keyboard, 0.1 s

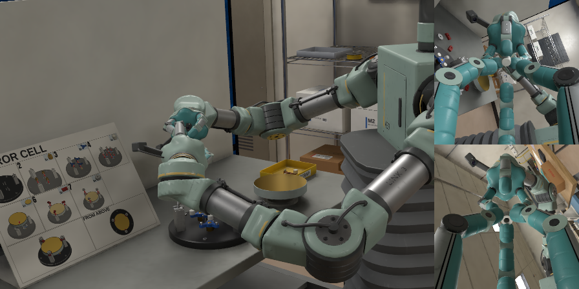R -87 352 1313, 2 0 -100, 92 38 2, 10, tips 0 -13 146, 12 6 146, -11 6 146. L -87 351 1257, -2 0 100, -13 -99 0, 27, tips 0 21 147, 19 -11 147, -19 -11 147. Base. Camera 647, -2 27 96, 100 6 0

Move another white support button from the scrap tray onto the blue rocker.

R> x10 L> d1 w4
